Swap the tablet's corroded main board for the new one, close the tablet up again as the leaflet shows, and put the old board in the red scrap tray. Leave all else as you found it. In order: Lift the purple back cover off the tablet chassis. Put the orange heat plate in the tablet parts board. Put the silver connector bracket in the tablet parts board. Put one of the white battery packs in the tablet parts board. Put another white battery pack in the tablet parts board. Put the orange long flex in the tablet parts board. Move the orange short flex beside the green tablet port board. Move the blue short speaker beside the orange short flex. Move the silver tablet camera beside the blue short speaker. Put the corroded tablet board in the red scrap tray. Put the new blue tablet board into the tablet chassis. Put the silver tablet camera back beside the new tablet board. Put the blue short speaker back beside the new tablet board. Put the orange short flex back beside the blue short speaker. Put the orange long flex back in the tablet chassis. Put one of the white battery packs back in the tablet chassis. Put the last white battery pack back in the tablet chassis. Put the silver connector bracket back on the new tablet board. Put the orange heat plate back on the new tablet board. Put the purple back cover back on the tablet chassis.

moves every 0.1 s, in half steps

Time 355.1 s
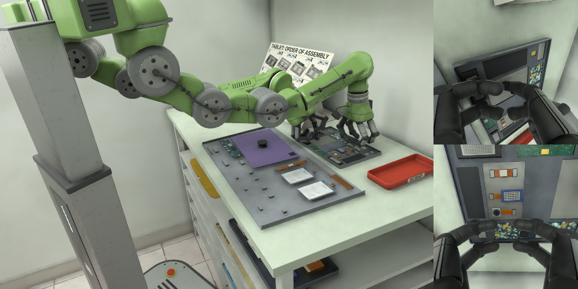C527 R600629483506600500465502594021t519481630i518519631m482518630r482482631e526578458 L573630503551586499585450518000t500500646i518489608m482489608r482511609e465578505

R509500537501500502500
R510500539
R512498540
R512500540
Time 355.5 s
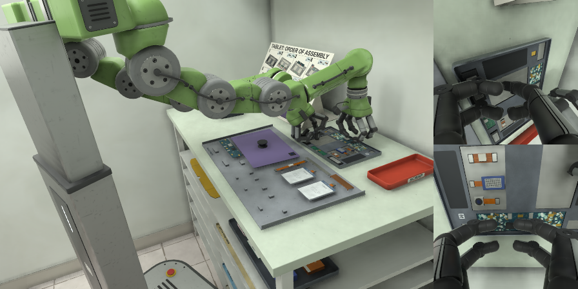C527 R602628491504600500465501594021t519481630i518519631m482518630r482482631e529572462 L573630503551586499585450518000t500500646i518489608m482489608r482511609e465578505

R510502539503500501500
R507504536
R501508532
R495512527
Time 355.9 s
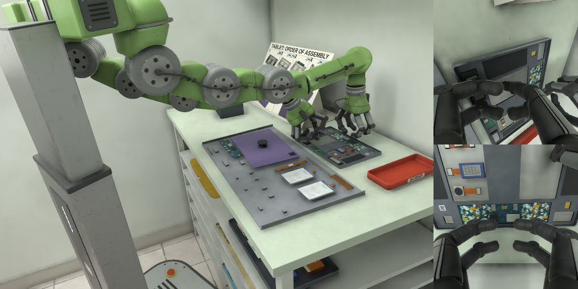C527 R603629498504600501465500594021t519481630i518519631m482518630r482482631e531565466 L573630503551586499585450518000t500500646i518489608m482489608r482511609e465578505

R496510518500498500500
R500508511
hold
Lt503501503
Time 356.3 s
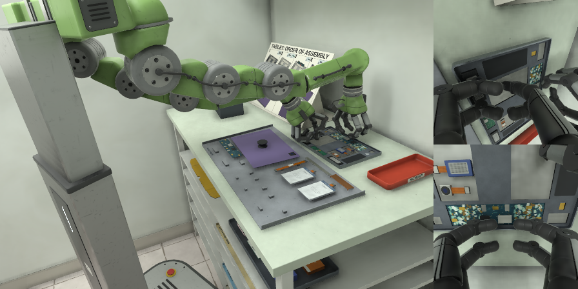C527 R603630501503600501464500593021t519481630i518519631m482518630r482482631e531564468 L573630503551586499585450518000t500500646i518489608m482489608r482511609e465578505

hold
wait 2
Lt504502502
R502506499
R502508499501502502500
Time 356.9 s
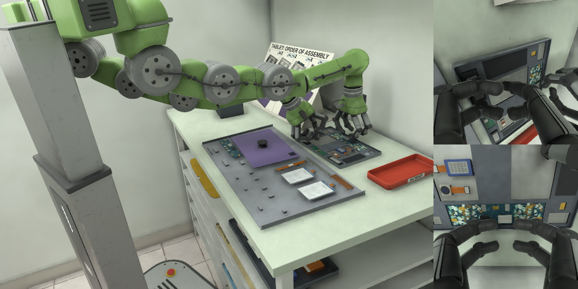C527 R603631501504600501464500593021t519481630i518519631m482518630r482482631e531564468 L573630503551586499585450518000t500500647i518489608m482489608r482511609e465578505

R502508499
R502508499
R502510499
hold
